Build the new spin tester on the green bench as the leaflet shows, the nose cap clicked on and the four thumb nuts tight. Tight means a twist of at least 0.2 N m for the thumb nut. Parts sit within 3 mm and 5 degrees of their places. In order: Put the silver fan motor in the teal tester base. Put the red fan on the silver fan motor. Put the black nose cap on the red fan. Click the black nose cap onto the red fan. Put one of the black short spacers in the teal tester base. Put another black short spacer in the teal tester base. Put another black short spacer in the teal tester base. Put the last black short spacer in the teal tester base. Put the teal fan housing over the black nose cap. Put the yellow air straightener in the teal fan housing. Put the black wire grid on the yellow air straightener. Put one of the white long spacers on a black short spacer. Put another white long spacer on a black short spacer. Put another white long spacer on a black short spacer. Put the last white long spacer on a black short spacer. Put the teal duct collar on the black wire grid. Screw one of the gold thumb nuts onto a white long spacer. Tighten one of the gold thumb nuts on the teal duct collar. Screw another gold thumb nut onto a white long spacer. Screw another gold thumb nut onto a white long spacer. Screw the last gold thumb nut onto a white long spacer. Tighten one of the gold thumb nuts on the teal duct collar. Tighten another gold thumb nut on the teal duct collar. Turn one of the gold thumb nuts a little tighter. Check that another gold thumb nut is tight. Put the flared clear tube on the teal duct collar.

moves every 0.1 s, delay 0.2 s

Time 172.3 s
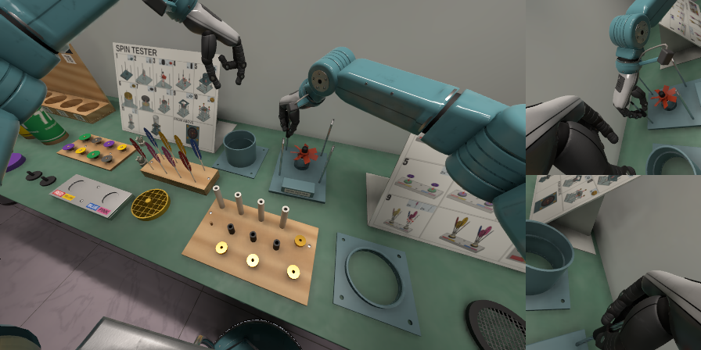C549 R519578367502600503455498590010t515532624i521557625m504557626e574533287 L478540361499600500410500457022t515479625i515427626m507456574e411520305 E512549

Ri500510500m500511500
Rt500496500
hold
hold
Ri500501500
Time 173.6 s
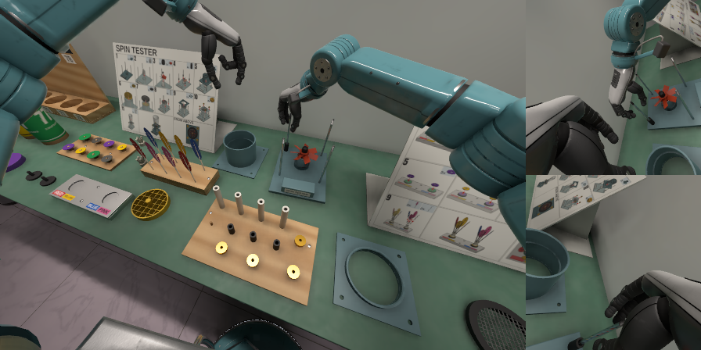C549 R519573367502600503456499590030t515525624i521569625m504569626e574530287 L478540361499600500410500457022t515479625i515427626m507456574e411520305 E512549

R496468490e502480496
R493478478500499500500
R491489464499498501500
R488497453499497501500
R485501447499496500500
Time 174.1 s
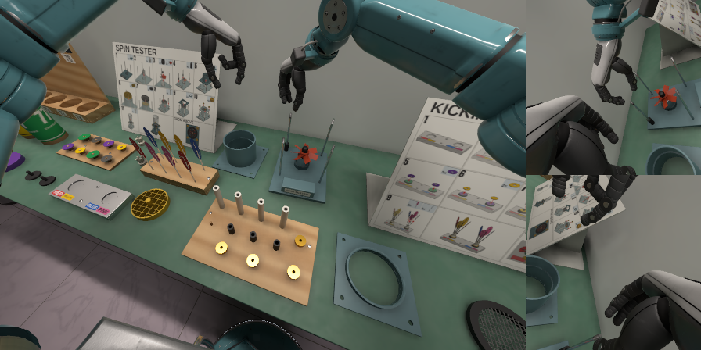C549 R518554364502600503455498589030t515525624i521569625m504569626e575520286 L478540360500600500410500457022t515479625i515427626m507456574e411520305 E512549

R483502446499496500500e519493491
R481504448498497500500
R479506450498497501500
R478508454498497501500e502496498
R476508457499497500500
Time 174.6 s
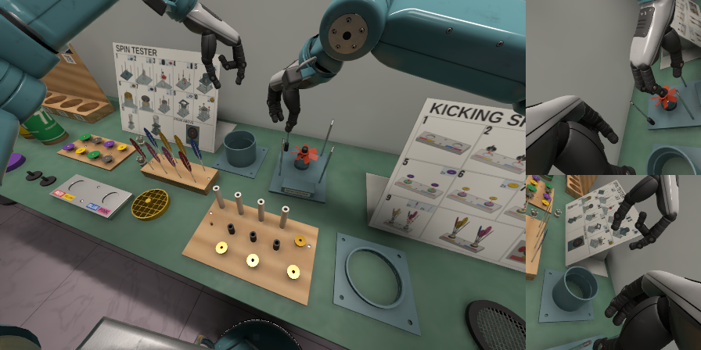C549 R510554336502600503450499587030t515525624i521569625m504569626e586517282 L478540361500600500410500457022t515479625i515427626m507456574e411520305 E512549

R473510458499497500500
R471513460499496500500
R470514461499497501500
R469514462499497501500e476498507
R471515464499497500500
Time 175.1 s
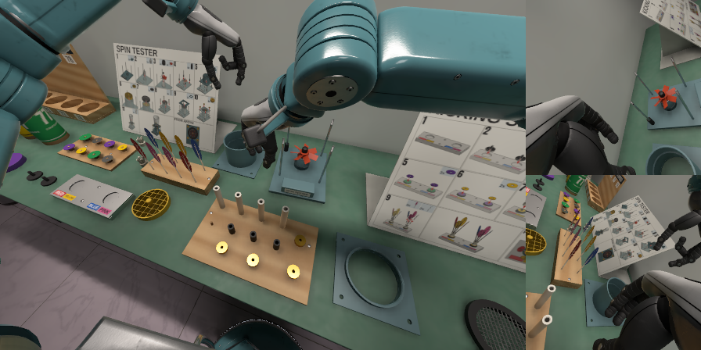C549 R497559313501600502445499584030t515525624i521569625m504569626e583516283 L478540361499600500410500457022t515479625i515427626m507456574e411520305 E512549

R474515467499497500500
R480517475
R486519484
R492523492
R496526496500499500500
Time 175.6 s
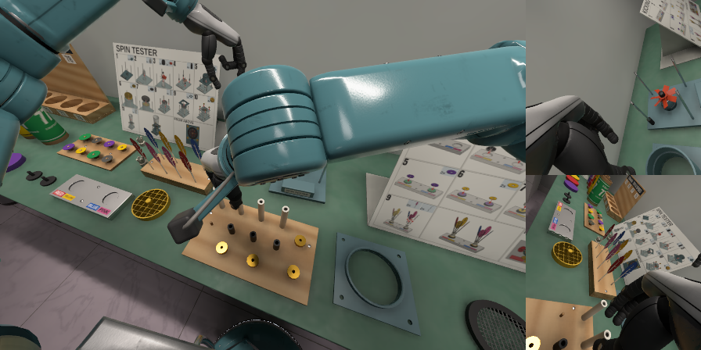C549 R483567295500600500441500581030t515525624i521569625m504569626e570516286 L478540361499600500410500457022t515479625i515427626m507456574e411520305 E512549

R499528498e498513503
R500527500
R500523501
R500517500
R500509500
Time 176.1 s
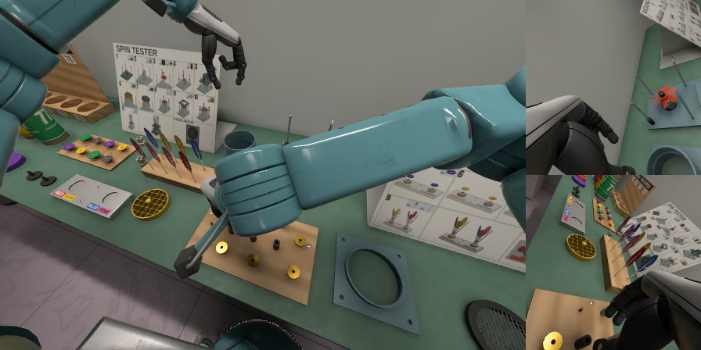C549 R481581293500600500441500581030t515525624i521569625m504569626e567523288 L478540361499600500410500457022t515479625i515427626m507456574e411520305 E512549

hold
hold
hold
R500506500
R500511500
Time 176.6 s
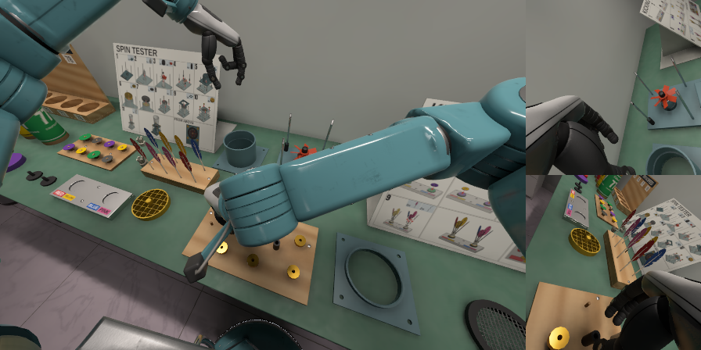C549 R481585293500600500441500581030t515525624i521569625m504569626e567526288 L478540361499600500410500457022t515479625i515427626m507456574e411520305 E512549

R500513500
R500512500
R500511500
R500509500
R500508500
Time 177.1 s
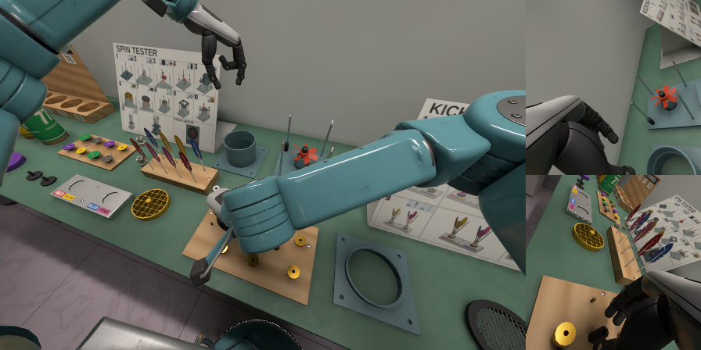C549 R481591293500600500441500581030t515525624i521569625m504569626e566530289 L478540361499600500410500457022t515479625i515427626m507456574e411520305 E512549

R500507499
R500505500
R500502500
hold
hold
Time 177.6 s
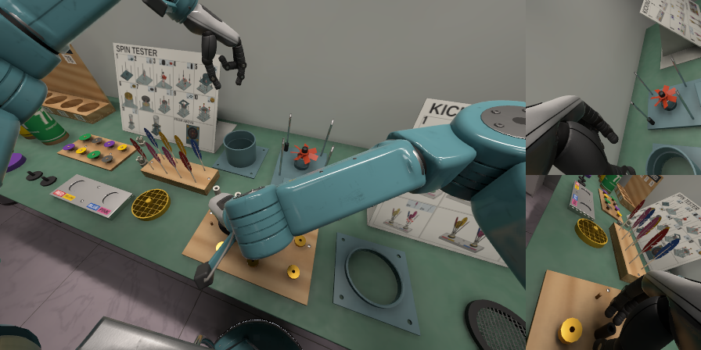C549 R481594293500600500441500581030t515525624i521569625m504569626e566532289 L478540361499600500410500457022t515479625i515427626m507456574e411520305 E512549

Rt501505500i500496500m500494499
hold
Rt500505500i500496500m500494500
Rt500504500i500496500m500495500
Rt500504500i500496500m500495500
Rt500504500i500496500m500495500
Rt500504500i500495500m500495500
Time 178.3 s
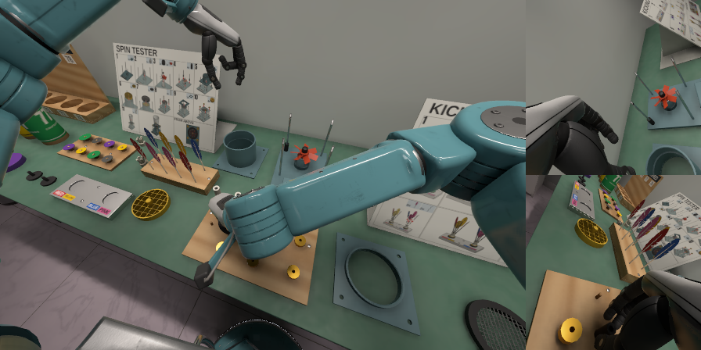C549 R481594292500600500441500581018t515530624i521564625m504562625e566532289 L478540361499600500410500457022t515479625i515427626m507456574e411520305 E512549

Rt500504500i500495500m500495500
Rt500499500i500495500m500500499
Ri500495500m500501500
Rt500503499i500499499m500498499
Rt500508498i500499499m500496499
